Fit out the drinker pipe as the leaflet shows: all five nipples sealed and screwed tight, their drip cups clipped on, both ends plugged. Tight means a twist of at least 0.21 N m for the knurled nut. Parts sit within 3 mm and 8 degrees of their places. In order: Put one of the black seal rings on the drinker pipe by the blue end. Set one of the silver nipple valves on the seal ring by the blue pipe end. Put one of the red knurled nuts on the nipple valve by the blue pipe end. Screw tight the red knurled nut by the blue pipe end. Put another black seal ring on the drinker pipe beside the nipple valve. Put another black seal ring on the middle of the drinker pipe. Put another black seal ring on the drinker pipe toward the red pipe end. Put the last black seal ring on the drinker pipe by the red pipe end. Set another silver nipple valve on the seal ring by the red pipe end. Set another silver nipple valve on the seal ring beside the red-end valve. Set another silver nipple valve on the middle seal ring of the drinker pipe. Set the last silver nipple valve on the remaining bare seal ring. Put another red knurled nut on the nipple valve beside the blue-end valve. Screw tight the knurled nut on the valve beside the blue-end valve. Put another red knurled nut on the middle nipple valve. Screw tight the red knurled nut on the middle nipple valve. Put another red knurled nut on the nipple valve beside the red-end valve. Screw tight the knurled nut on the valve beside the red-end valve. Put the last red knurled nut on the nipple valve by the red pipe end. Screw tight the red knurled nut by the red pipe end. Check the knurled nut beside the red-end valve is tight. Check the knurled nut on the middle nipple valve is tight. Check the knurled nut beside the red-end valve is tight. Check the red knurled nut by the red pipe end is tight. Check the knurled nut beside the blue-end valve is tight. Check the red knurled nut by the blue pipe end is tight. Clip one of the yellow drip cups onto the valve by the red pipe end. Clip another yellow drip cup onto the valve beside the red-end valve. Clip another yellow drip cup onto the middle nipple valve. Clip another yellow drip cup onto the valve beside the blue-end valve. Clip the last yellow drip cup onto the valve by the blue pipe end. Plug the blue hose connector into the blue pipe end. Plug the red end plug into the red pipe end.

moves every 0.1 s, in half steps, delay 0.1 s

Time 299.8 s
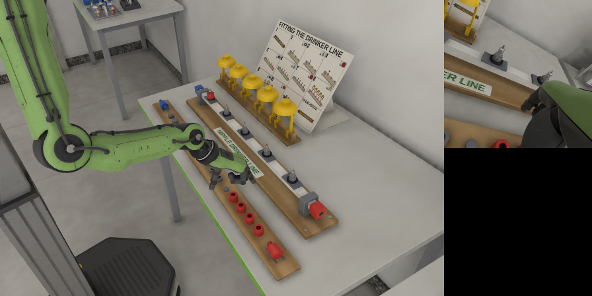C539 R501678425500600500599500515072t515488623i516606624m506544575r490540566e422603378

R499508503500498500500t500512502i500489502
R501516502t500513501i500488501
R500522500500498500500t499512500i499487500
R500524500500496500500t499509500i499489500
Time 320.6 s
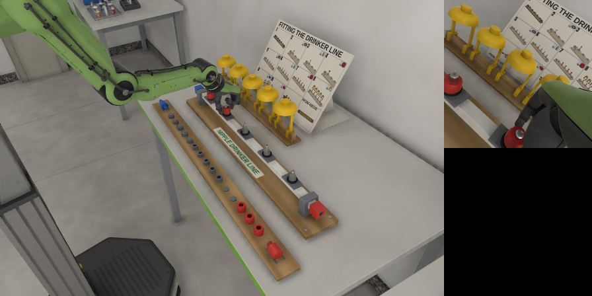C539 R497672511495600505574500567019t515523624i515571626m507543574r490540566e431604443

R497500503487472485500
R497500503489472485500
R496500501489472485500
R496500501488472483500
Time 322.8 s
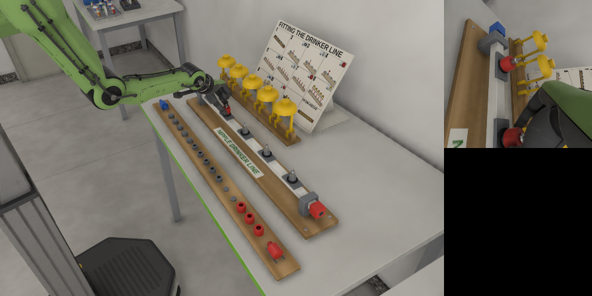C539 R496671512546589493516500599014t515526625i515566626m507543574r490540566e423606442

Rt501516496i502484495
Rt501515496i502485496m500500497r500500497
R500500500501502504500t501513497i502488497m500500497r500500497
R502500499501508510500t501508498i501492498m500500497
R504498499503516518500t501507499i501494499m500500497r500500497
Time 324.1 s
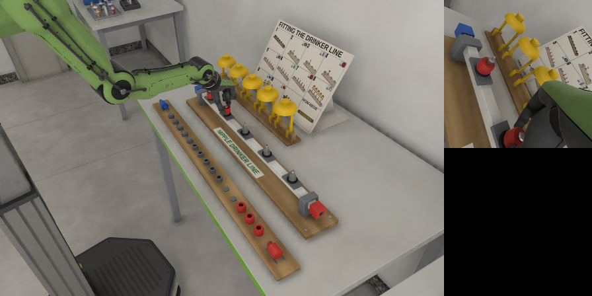C539 R496672512516598492546500589013t514527625i516565625m507545565r490542558e430604444

R503500497511528515500
R503500497511526515500t503507498i501492498r500501499
R503500497510526514500
R503500497512528513500m500500499
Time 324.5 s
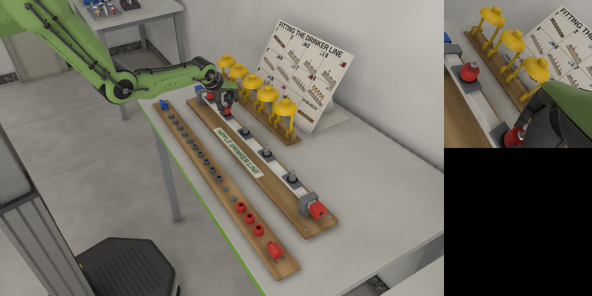C539 R496672512503600497562500579012t514528624i516565625m507545565r490542558e431604444

R503500497512528513500
R501500497514528512500t502508498r499500499
R501500496514528512500i501491498m500500499
R501500496514526510500r500501499
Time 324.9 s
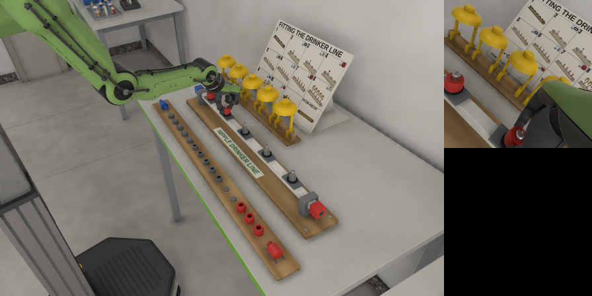C539 R497672511494600507576500565012t515528624i516565625m507545564r490542557e431604443

R501500496516526510500
R501502496516526510500t502509498i501489497
R501502496518528509500
R501502496518526509500m500501499
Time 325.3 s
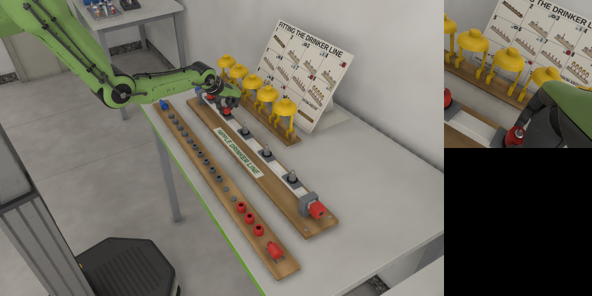C539 R496672511489597519587500550012t515528624i516565625m507545563r490543556e430605440

R501502496519526509500t502510498
R499502496519526509500t503511497i502488497
R498500494521524506500t503512497
R501500496518522505500t503513497i502486496
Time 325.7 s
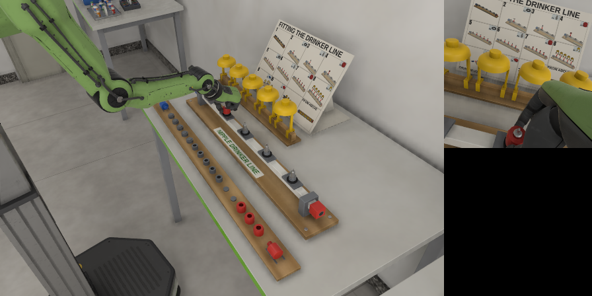C539 R496672511488593534595500532012t515528624i515565625m507545563r490543556e428607438

R501502496518518505500
R499500498513512502500
R499500498507506502500t502513496
hold
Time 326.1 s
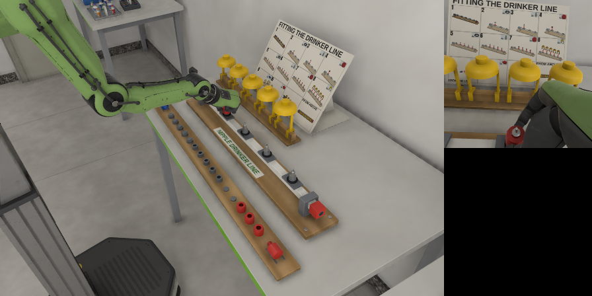C539 R497672511490588547598500520012t516529624i516565625m507545562r490543556e426608436

hold
Rt501510497i501490497
Rt500503499i500496499
Rt500499500i500501500
Rt500498500i500502500
Rt500497500i500503500
Rt500497500i500503500
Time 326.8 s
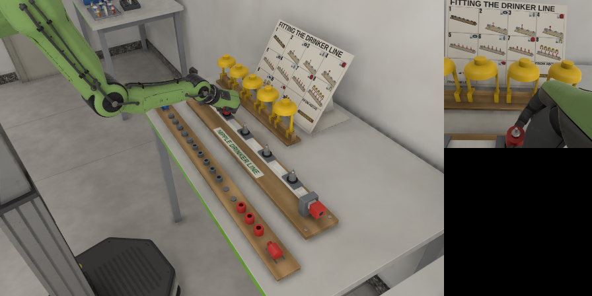C539 R497672511490588547598500519015t515526624i515566625m507545562r490543556e426608435

Ri500503500m500500501r500499501
Rt500498500m500499505r500498505
R500500500498498501500m500498507r500499505
R499498503491492499500i500501500m499498508r500499505
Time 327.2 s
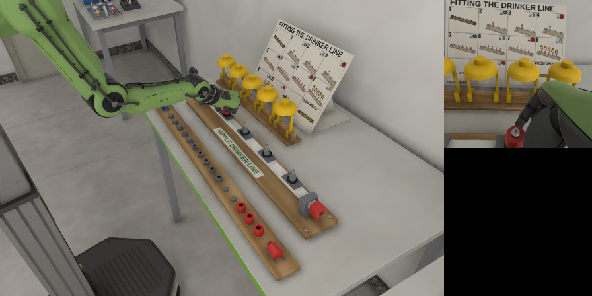C539 R497672511490588547598500519019t515524624i515570625m507545564r490542558e426608435

R499496504484484496500m499500506r500499505
R502496506479478494500m500499503
R502498506479474492500m500500502r500499503
R500498506479472492500m500500502
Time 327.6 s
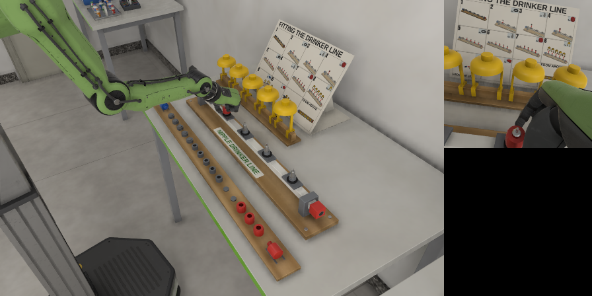C539 R497672511488592538596501529019t515523624i515571625m506543572r490541565e427607437

R499498504479472492500
R499498504481472491500
R499498504482472491500
R499498504484472488500
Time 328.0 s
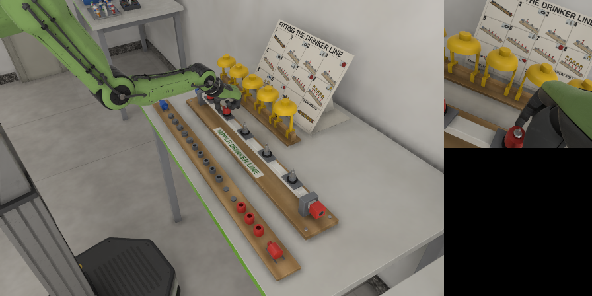C539 R497672511488597521588500547019t515523624i515571625m506543574r490540566e430605440

R499498503484472488500
R497500503484472488500
R497498505484472488500
R497498503485470486500
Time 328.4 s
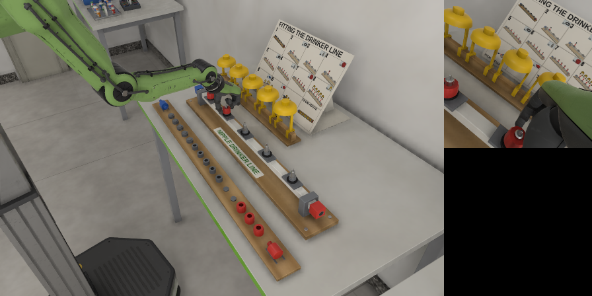C539 R497672511493599508577500563019t515523624i515571625m506543574r490540566e431604442

R497498503487470485500
R496500501487472485500
R497498503487472485500
R496498501489472485500
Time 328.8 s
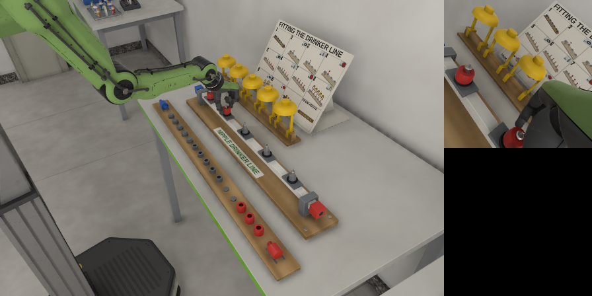C539 R497671511503600498562500578019t515523624i515571625m506543574r490540566e431604444

R496500501488472483500
R494502502490472482500
R494498502490472482500
R496498501492474480500
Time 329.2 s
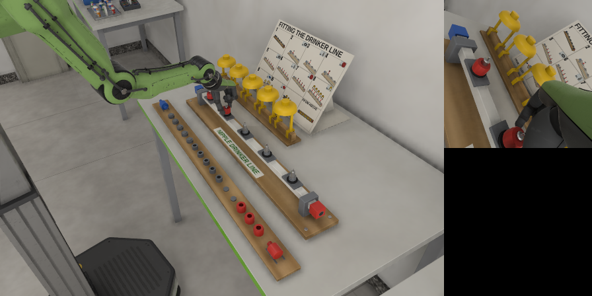C539 R496671511516598491545500589019t515523624i515571625m506543574r490540566e430604444

R496500499494474479500
R494502500493474477500
R496502499493476477500
R496502499495478478500
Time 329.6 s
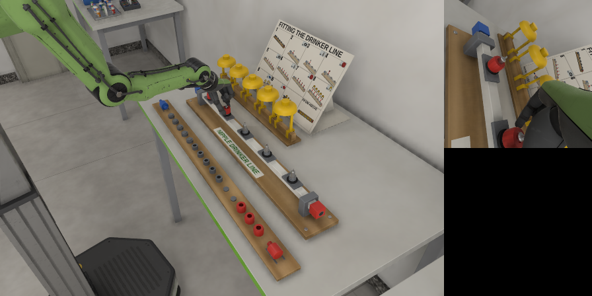C539 R496671511532594490528500596019t515523624i515571625m506543574r490540566e426605443

R496502499496482480500
R498500501498490488500
hold
hold
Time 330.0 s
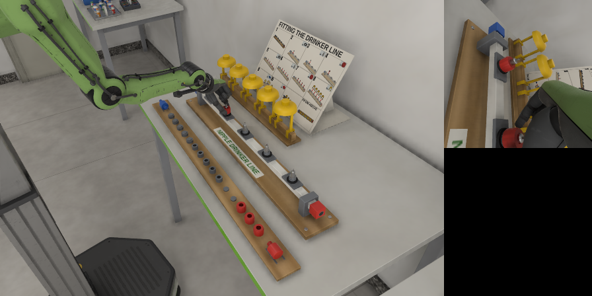C539 R496671512546589493516500599019t515523624i515571625m506543574r490540566e423606442

hold
Rt500504500i500495500
hold
Ri500495500
Rt500498500i500495500
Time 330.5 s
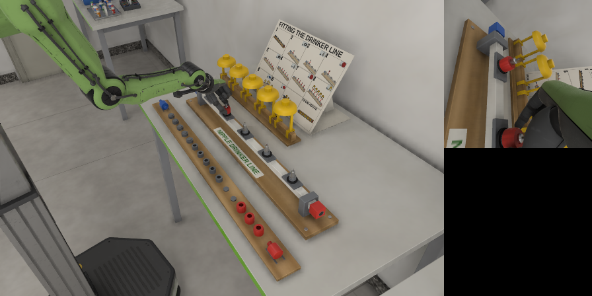C539 R496671512546589493516500599015t515525624i515568625m506543574r490540566e423606442

Rt500499500i500499500
Rt500505499i500494498m500500499r500500499
Rt501510498i501490497m500500497r500500497
Rt501506499i501494498
R499500498501502504500m500500497r500500497
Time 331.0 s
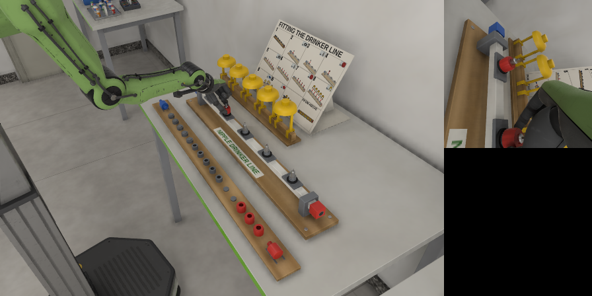C539 R496671512545589493516500599013t515526624i515565625m506543572r490540564e423606442

R502498499501508510500m500500497r500500497
R504498499503516518500m500500497
R504500501505520522500t501505499i501493499m500500497r500500497
R504500499506524521500t501506499m500500497
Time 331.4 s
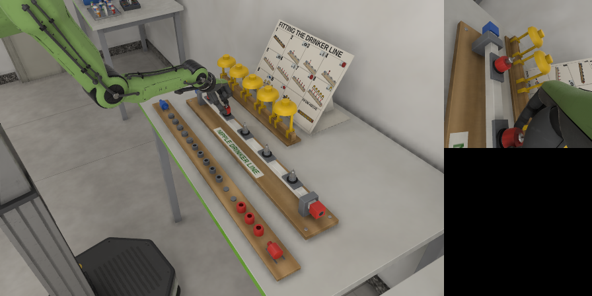C539 R496671512537592491523500597013t515526624i516565625m506543569r490540561e425606443

R504500499506524521500m500500497r500501498
R504500499506524521500i500493498m500500497r500501498
R504500499508526520500t501507499i501491498m500501498
R504500499508526519500m500501498r500501498
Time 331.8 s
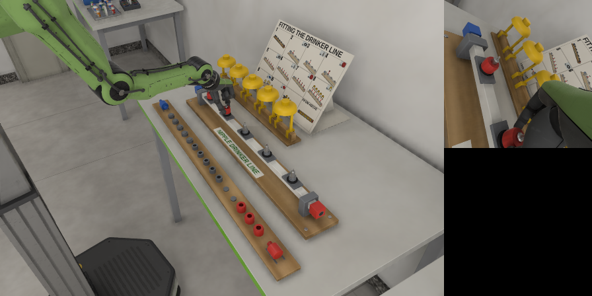C539 R496671512521597491539500592013t515527624i515565625m506543565r490541558e428605444

R504500499510526518500t501508498
R504500499510526518500t502509498i501490497m500501499r500501499
R503502497511528515500r500501499
R503502497511528515500
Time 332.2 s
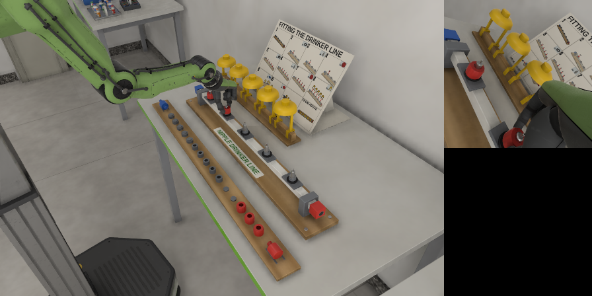C539 R496671512507600495556500583013t514527624i516565625m506545563r490542556e431604444

R503500497511528515500
R501500497510526514500t502511498i501489497
R501500497512526513500t502512497i501488496
R501500497514528512500
